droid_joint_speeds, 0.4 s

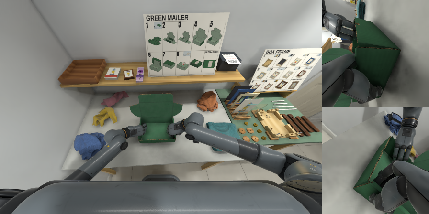R joints 16 52 -57 121 47 -51 -33, 401 -90 49, 18 -12 -98, 1 99 -12, 4, tips 16 38 121, 25 58 123, 6 60 123, -14 60 121. L joints -13 39 -34 114 41 -25 -75, 454 141 26, 68 0 -73, -6 100 -5, 7, tips 18 -40 123, 25 -63 124, 6 -64 124, -14 -64 121. Torso joints 769. Base. Head 0 53. Camera 121 -2 715, 60 0 -80, 0 -100 0

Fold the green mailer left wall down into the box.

[0.00, 0.00, 0.00, 0.00, 0.00, 0.00, 0.00, 1.00, -0.002, -0.025, 0.013, 0.003, 0.013, 0.005, 0.000, 0.005, 0.003, 0.000, 0.000, 0.000, -0.04, 0.00, -0.01, 0.00, -0.02, 0.11, -0.06, 1.00, 0.000, 0.000, 0.000, 0.000, 0.000, 0.000, 0.000, 0.000, 0.000, 0.000, 0.000, 0.000, 0.000, 0.000, 0.000, 0.000, 0.00, 0.00]
